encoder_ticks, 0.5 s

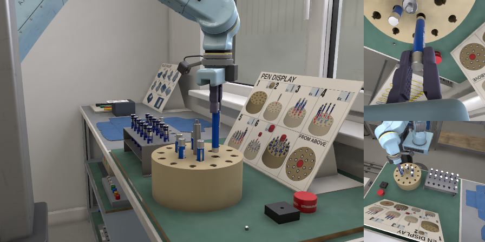R joints 59 35 -44 97 9 70 2, 68 -514 225, 0 0 -100, 71 -70 1, 15. Torso joints 524. Camera -627 -163 350, 92 -35 -20, -36 -93 0
2724,2446,1545,3152,2147,2841,2073,15,524

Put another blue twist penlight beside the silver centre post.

2722,2455,1547,3156,2154,2829,2078,10,524
